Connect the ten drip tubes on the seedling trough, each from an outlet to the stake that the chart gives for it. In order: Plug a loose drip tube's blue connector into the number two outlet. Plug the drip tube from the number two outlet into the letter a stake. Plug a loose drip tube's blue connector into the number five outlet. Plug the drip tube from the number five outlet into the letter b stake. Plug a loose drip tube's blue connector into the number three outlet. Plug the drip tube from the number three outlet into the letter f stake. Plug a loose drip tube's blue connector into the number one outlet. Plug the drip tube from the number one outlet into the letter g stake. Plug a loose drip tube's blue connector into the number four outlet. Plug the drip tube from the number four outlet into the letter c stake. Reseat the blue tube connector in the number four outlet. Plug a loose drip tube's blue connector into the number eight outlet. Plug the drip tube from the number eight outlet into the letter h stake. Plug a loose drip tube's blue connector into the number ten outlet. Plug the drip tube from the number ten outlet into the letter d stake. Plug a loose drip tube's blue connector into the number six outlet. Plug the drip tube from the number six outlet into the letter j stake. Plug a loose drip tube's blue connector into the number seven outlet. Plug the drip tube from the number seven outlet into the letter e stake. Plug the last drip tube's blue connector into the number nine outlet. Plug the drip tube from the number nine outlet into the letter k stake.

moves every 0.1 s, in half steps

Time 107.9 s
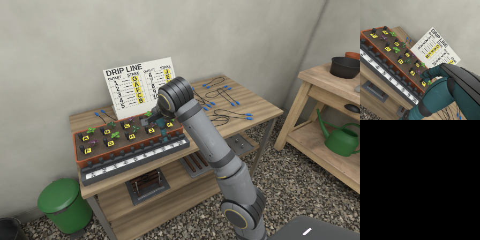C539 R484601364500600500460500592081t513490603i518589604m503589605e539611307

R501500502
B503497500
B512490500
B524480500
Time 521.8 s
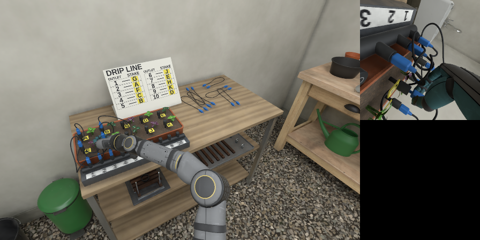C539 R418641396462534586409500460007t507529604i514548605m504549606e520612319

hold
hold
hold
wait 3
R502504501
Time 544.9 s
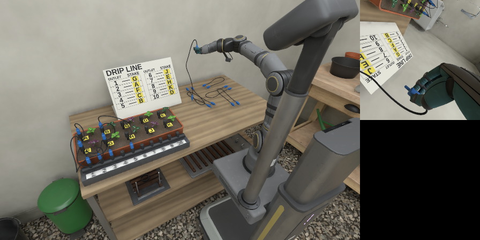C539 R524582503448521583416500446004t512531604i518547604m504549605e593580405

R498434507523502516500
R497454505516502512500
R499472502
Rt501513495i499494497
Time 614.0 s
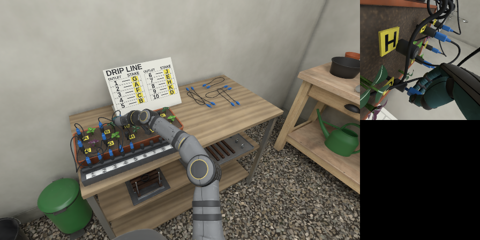C539 R430639426467542584407501463007t513530605i518549606m504549605e518618336

R502504499
R500506500
R502508499
R502510499
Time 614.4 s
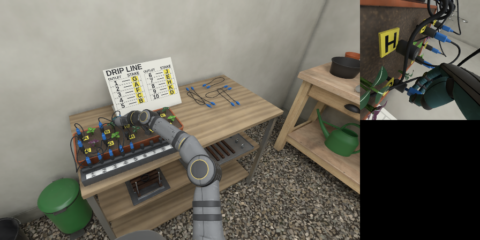C539 R430639426467542584407501463007t513530605i519549606m504550606e519618336

R502510501
R502512501
R502512501
R502514501
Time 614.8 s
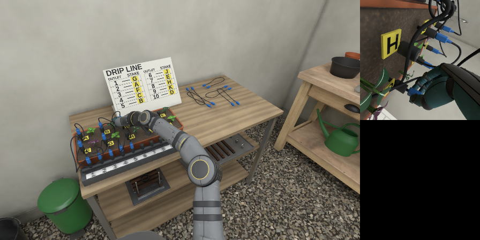C539 R430640426467542585407501463007t512530605i519549606m504550606e519619336

R501514502
R501516502
R501518502
hold
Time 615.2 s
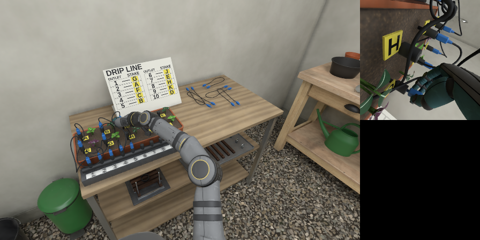C539 R430640426467541585407501463007t511530605i519548606m504550606e519619336

R501520502
R501520504
R501520504
R501520504
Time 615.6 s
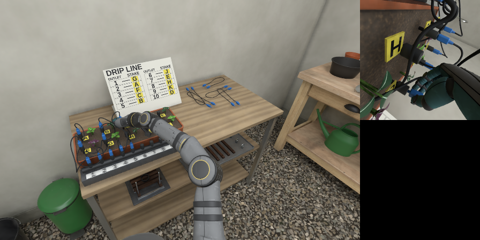C539 R430640425467541585407501463007t509530604i519548605m504550606e519619337

R501520504
R501500504499500498500
hold
hold
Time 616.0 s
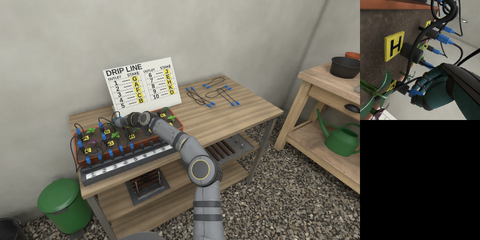C539 R430640426467541585407501463007t509530604i519548605m504550606e519619336

R501502502
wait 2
R502502501498500499500
R504502501
hold
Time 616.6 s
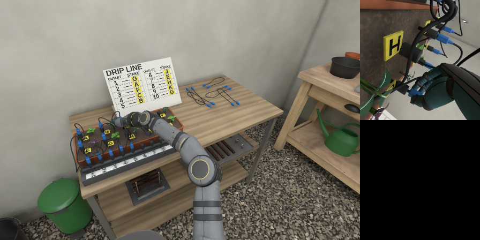C539 R430640426467542584407501463007t510530604i519548606m504550606e519619336

hold
hold
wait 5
R504506501
R504508501
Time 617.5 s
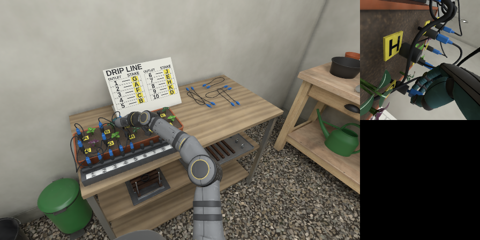C539 R430640425467542584407501463007t510530604i519548606m504550606e519618336

R502510501
R502510501
R502512501
R502514501
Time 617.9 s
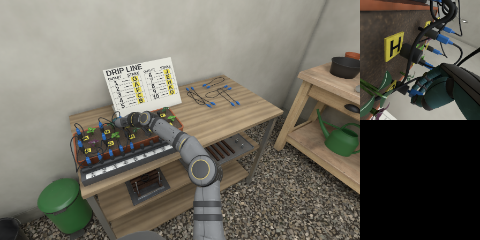C539 R430640425467542584407501463007t509530604i519548606m504550606e519619336

R504516501
R504516501
R504518501
R505520503
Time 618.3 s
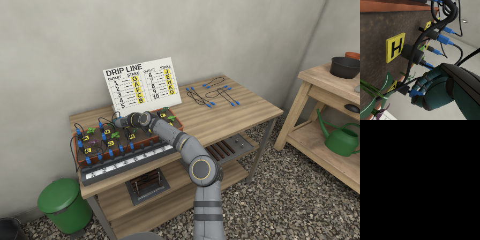C539 R430641425467541585407501463007t508530604i519548606m504550606e520619336

hold
R503522503
R502522501
R502524501
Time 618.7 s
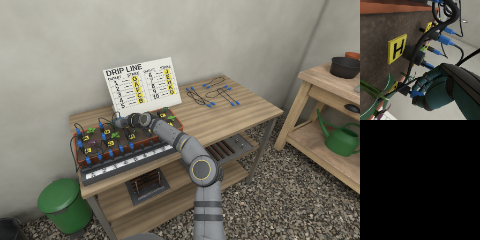C539 R430641425467541585407501463006t507530604i519548606m504550606e520619337

R502524501
hold
R503522503t511530486
hold
hold
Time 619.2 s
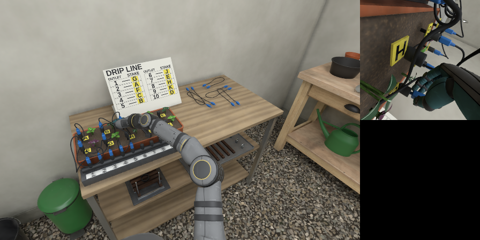C539 R431642425467541585407501463006t504531603i519548606m504550606e520619337

hold
R503514503t512528488
R501510504t511525490i497483493m500489496
R501504504t511523491i498484493
R499498504t511522492i499485494m501490496
Rt510516495i501489496m501494497
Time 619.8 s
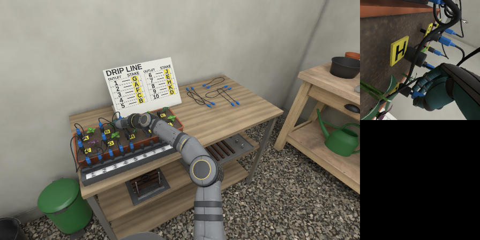C539 R430642425467542584407501463007t505530604i519548606m503550606e520619336

Rt508504498i499499498m500500498
Rt507495500i500506499m500505499
Rt507494500i500507499m500506499
Rt505494500i500507500m500505500
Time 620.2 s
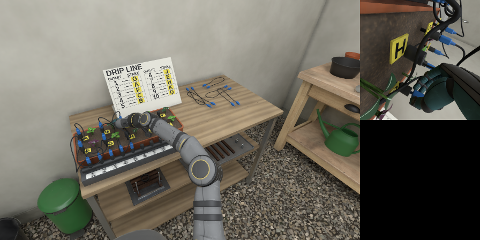C539 R430642426467543584407501463012t511527604i518551605m503553605e520619336

Rt502497501i500505501m500502501
Rt500499500
Rm500499500
Rt499501500
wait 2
R502494501499502511500i500499500
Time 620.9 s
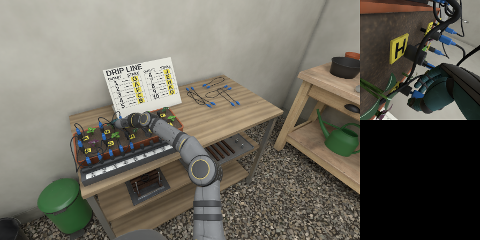C539 R430642426467543584407502463020t513523604i518557605m504555605e520619336

R502490501495502520500
R502488501494504529500i500499500
R501488502492504529500i500499500
R502490501494502523500
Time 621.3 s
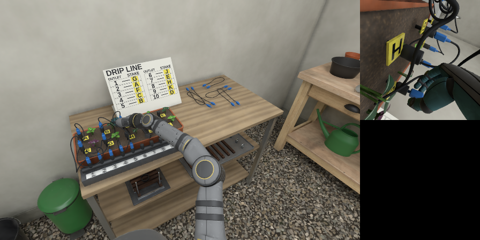C539 R430640426464541584407490464019t513523604i518556605m504555605e523622338

hold
hold
hold
R500498500
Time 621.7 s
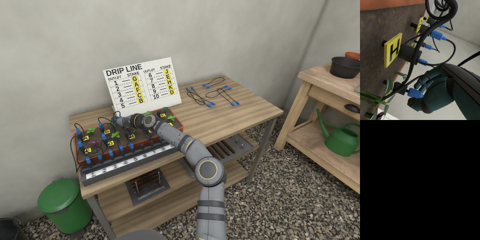C539 R431640426461540583408484465019t513523604i518555605m504555605e524624338

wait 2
Rt500505500i500495500m500495500
hold
Rt500505500i500495500m500495500
Ri500494500m500500499
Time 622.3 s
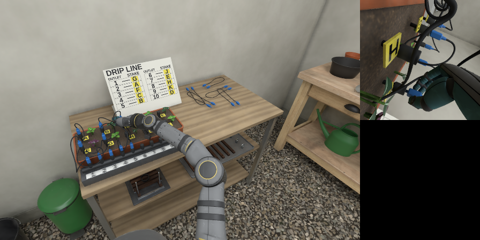C539 R430640426461540583408484465012t513527605i518551605m503552606e524624338

Rt500500499i500495500
Rt500502499i500498499m500498499
Rt501508498i500495498m500496499
Rt501515496i499492497m500494499
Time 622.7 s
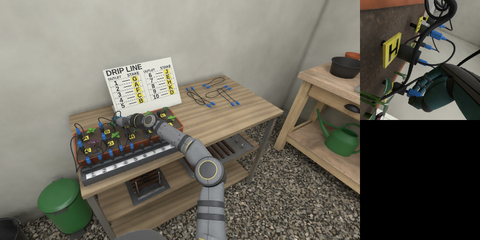C539 R430640426461540583408484465011t513527604i518549606m503551605e524624338

Rt502518494i499489496m500493498
hold
hold
Rt503523491i499486494m501492497
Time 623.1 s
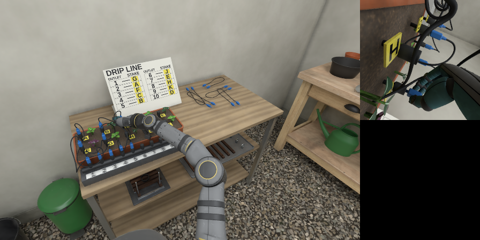C539 R431640426461540583408484465008t513528604i517548605m503551605e524624338

Rt503524490i499485493m501491496
R500500500i500484493
R500502500t503525489
hold
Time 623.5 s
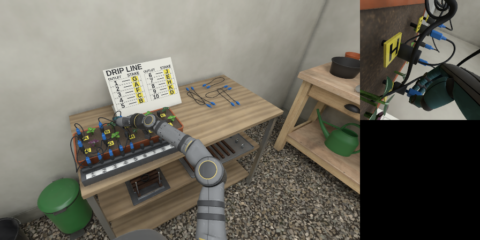C539 R430640426461540583408484465008t512529604i520547605m504550605e524624338

R500506500
R500508500
R502510499
R502510499
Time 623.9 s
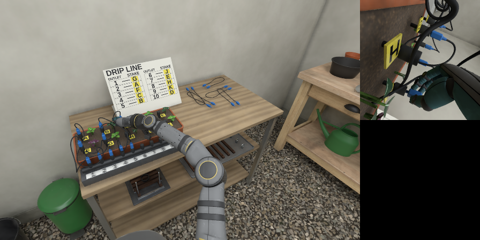C539 R430640426461540583408484465007t511529604i521547605m504551605e524624338

R502512499
hold
R502514501
R501514502
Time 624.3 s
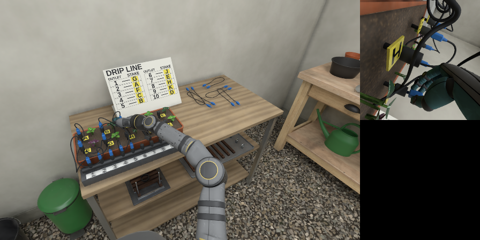C539 R430640425461539583408484465007t509529604i521547605m504551605e525624338

R501514502
R501516502
R501516502
R501518504
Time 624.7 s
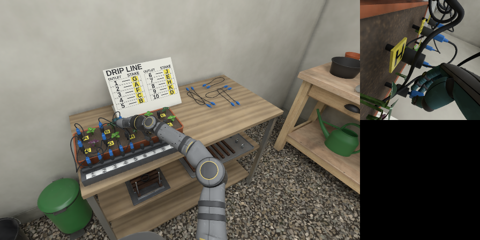C539 R430641425461539583408484465006t507530604i521547605m504551605e525625338

R501518504
R501518504
R501518504
R501518504
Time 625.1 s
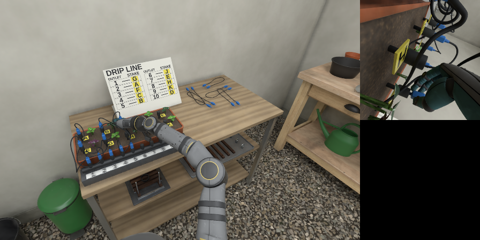C539 R430642425461539583408484465006t505530603i521547605m504551606e525625339

hold
hold
hold
hold
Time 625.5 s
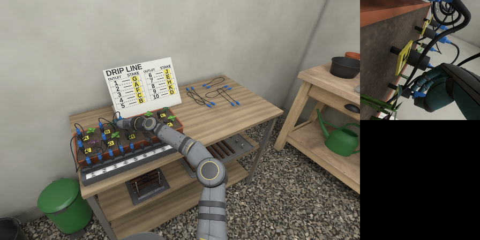C539 R431642425461539583408484465005t503531603i521546605m504552606e525625339

hold
R501510504
R501504504t511521492i496487494
R501498504t511520492i496488494m500490496
R499496504t510514496i496492496m500493497
Rt510502500i497500499m500499499
Rt509494501i497508500m500503499
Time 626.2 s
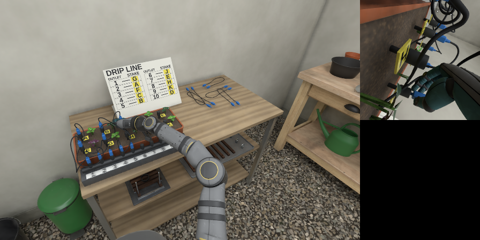C539 R430642425461540583408484465007t505530603i519548605m504552606e525625339

Rt508493501i498508500m500504499
Rt506494501i499508500
Rt502496501
Rt500499500
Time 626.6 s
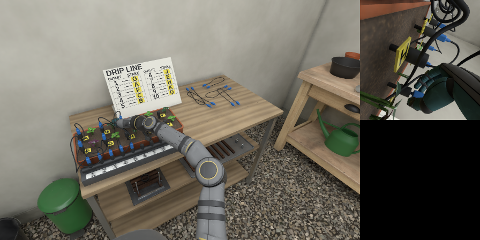C539 R430642426461540583408484465020t514523605i518556605m504555605e525625339

Rm500500501
Ri500501501
hold
Ri500500501
Ri500499500
Ri500498500
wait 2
R502490501499502504500
R503480503496502509500
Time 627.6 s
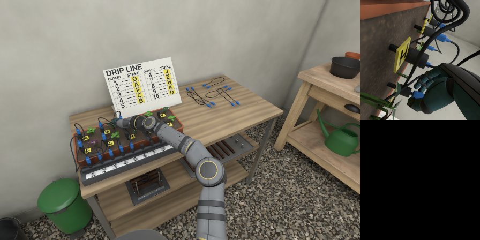C539 R430642426461540583408484465020t513523604i518556606m504556606e525625339

R503472503495500512500
R504468505494500514500
R504468505494500514500
R506468505494500514500
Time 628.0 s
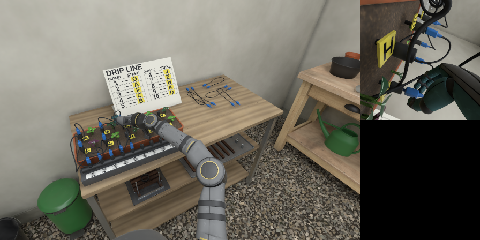C539 R431638426459540582409477466020t513523604i518555606m504556606e525625339

R505476503497500511500
hold
hold
R500498500
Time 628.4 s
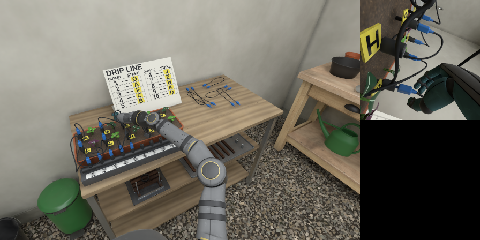C539 R431635426457539582410472466020t513523604i518555606m504555606e526626339

hold
hold
R496498501t500501500i500498499m500499499
R494496500t500504499i500495499m500498499
Rt500501500i500496500m500497500
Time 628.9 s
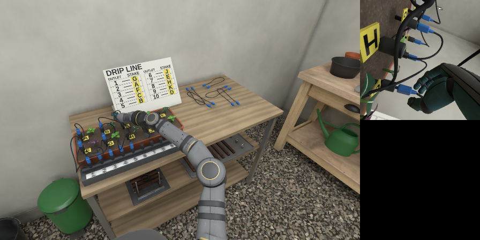C539 R430634427457539582410472466016t513525604i518552605m504554605e525626339

Rt500503500i500496500m500496500
Ri500496500m500496500
Rt500503500i500497500m500496500
Rt499503500
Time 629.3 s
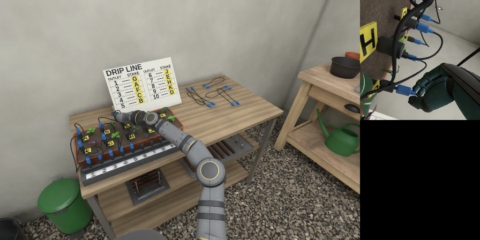C539 R430634426457539582410472466009t513527604i518548605m504550605e525626339

Rt499503500
Rt500504499i500496499m500498500
Rt501512496i499490496m500496498
Rt500499500i500499500m499500500
